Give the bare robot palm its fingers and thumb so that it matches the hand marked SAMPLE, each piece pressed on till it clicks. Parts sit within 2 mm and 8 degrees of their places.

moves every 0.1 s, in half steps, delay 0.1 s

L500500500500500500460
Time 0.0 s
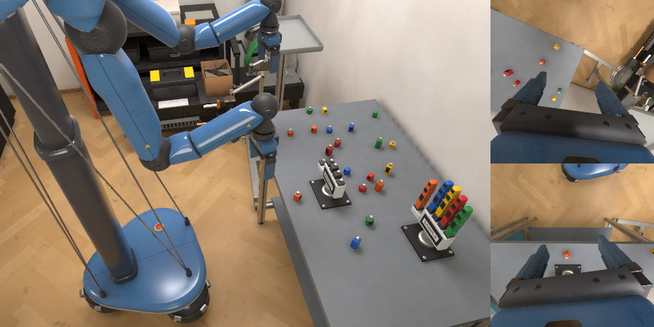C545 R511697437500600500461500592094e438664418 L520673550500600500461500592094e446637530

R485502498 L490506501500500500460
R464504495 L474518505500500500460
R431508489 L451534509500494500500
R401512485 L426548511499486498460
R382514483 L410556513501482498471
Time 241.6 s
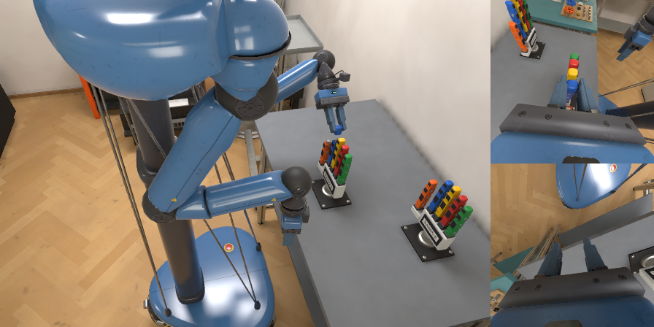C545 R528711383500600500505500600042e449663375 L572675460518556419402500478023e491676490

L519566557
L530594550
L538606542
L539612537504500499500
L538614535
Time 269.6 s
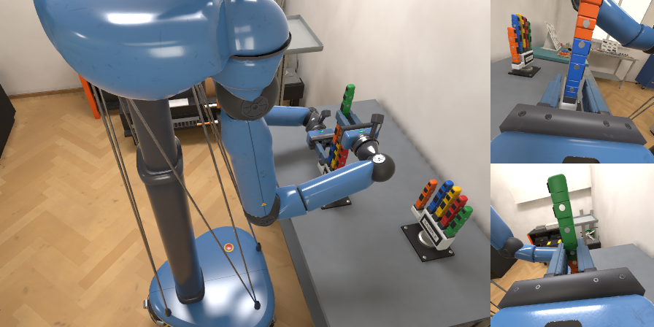C545 R572660459479500598598500521022e509677383 L573706454521500402402500479042e489676490

hold
hold
hold
hold
R499500498 L500500500500500500493
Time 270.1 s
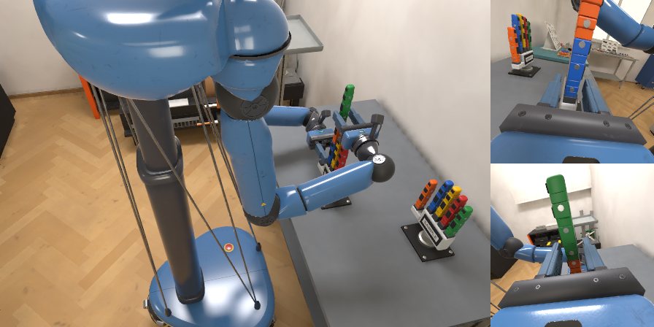C545 R572660459479500598598500521042e509677383 L573706454521500402402500479042e489676490

R500500492
R502500483
R506500469
R509500456
R509500454
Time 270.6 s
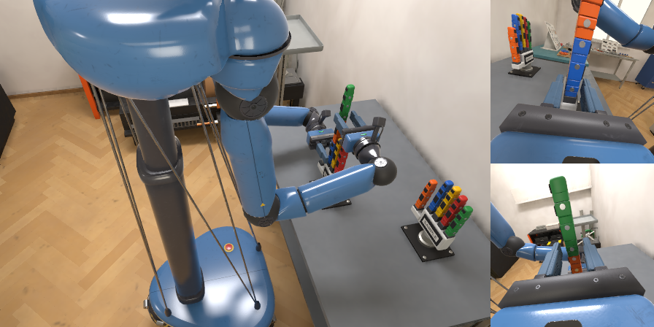C545 R573660453479500598598500521042e509677382 L573706454521500402402500479035e489676490

R508500459
R506500476
hold
hold
hold
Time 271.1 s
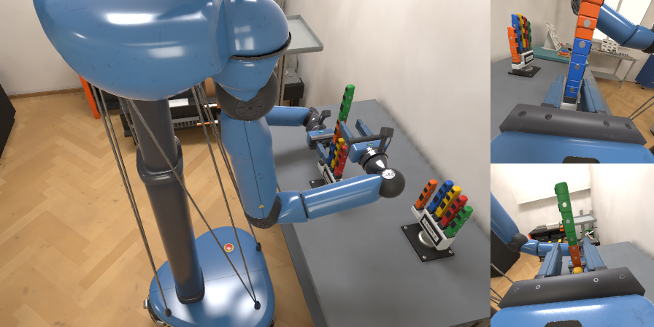C545 R575660446479500598598500521042e509677381 L573706454521500402402500479035e489676490

L500498500500500500465
hold
hold
hold
hold
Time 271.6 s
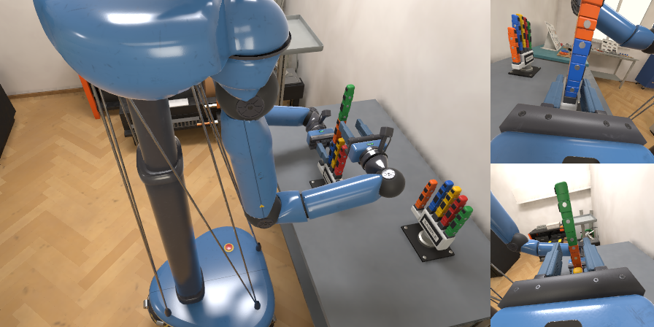C545 R575660446479500598598500521042e509677381 L573706454521500402402500479029e489676490

hold
hold
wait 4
L500496500
hold
L500494500
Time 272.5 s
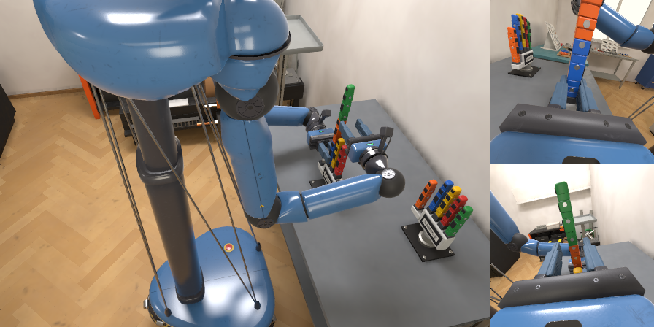C545 R575660446479500598598500521042e509677381 L573706454521500402402500479022e489676490

hold
R498498499
hold
L500492500
hold
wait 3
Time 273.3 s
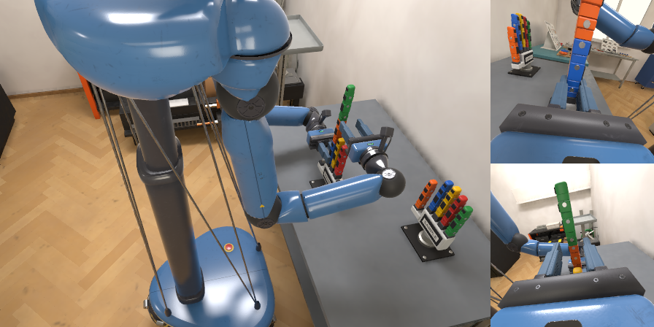C545 R575660446479500598598500521042e509677381 L573706454521501402402500479022e489676490

L500490500
hold
hold
L500496500498500499500
L500500500
hold
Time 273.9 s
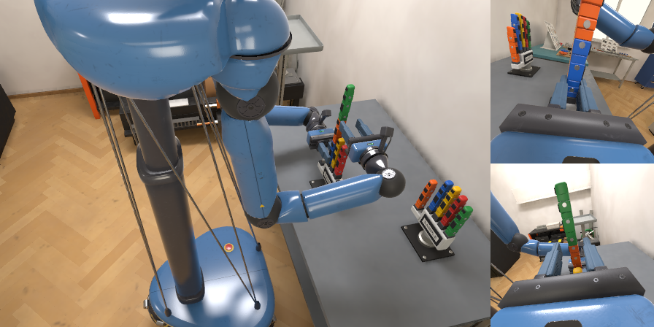C545 R575660446479500598598500521042e509676381 L573706454521501402402500479022e490676490

hold
hold
L500498500
L500494500
L500492500
L500490500
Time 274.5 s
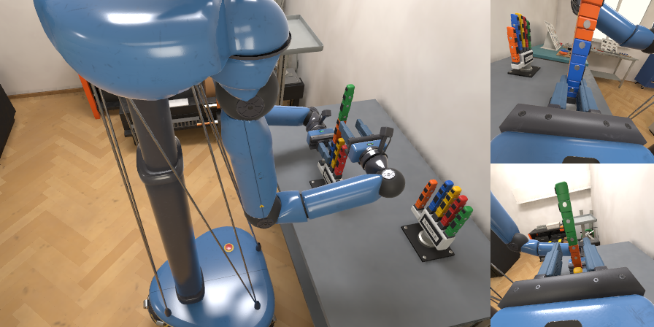C545 R575660446479500598598500521042e509677381 L573706454521501402402500479022e489676490

hold
hold
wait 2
L500488500
hold
hold
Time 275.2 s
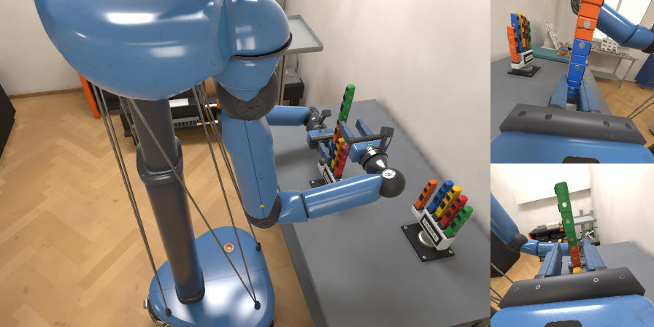C545 R575660446479500598598500521042e509676381 L573704454521500402402500479022e489676490

hold
hold
hold
hold
L499490502
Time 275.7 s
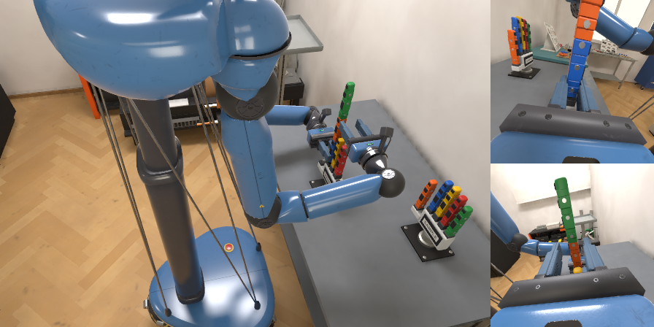C545 R575660446479500598598500521042e509676381 L573704454521500402402500479022e489676490

R501498502499500498500 L498478507
R501498510501494489500 L498478515
R499498519506486476500 L496486526501498502500
R499498535511476456500 L498498546502492501500
R501496549515468438500 L499510566504486501500
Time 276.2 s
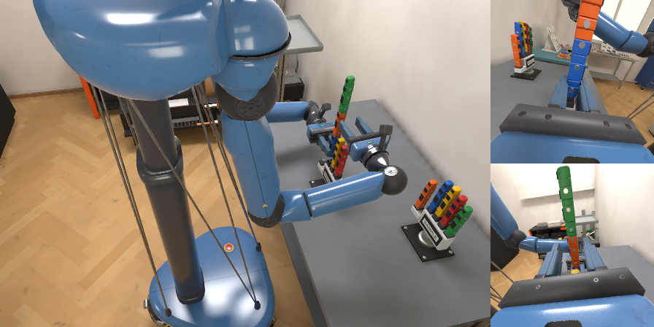C545 R574660449471500596595486528042e516675383 L572700459522501403403500478022e487676490

R501496558519464429500 L499518577506484500500
R501496560524464425500 L499522581507482502500
R503496559528464424500 L499524581507482502500
R505496557530466426500 L499526581507482502500
R505494557533466427500 L499526581507484504500
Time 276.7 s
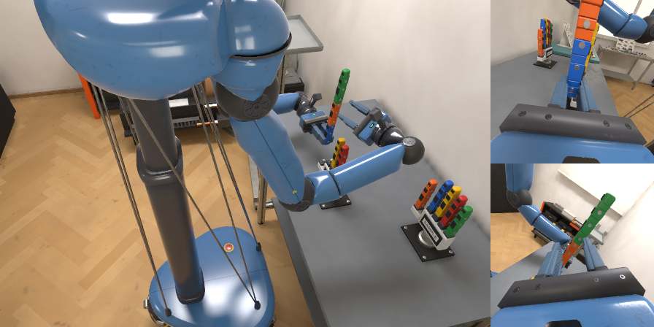C545 R575659466444510582549424543042e536668393 L572706481538507408408500462022e487676493

R505496557535466427500 L499526581507484504500
R506498556535468427500 L499528581507482502500
R509498558535468427500 L499528581505482503500
R511496557535466427500 L499528581505484505500
R510496555535464427500 L498528579507484504500
